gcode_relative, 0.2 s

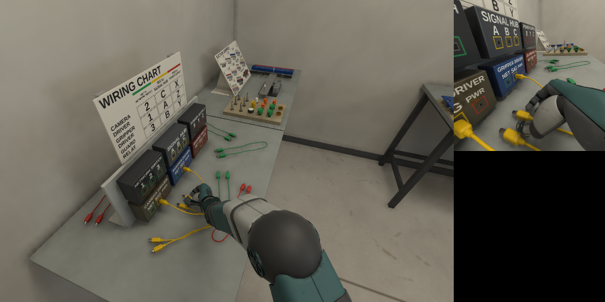R 251 699 18, -34 64 -69, 88 47 1, 16, tips 16 25 124, 16 68 126, 7 43 74. Base. Head 46 41. Camera -1 234 710, 53 54 -66, 72 -70 0

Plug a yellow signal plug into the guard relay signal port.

G91 G1 X-0.6 Y0.2 Z-2.2 A0.0 B0.0 C0.0 S15.3
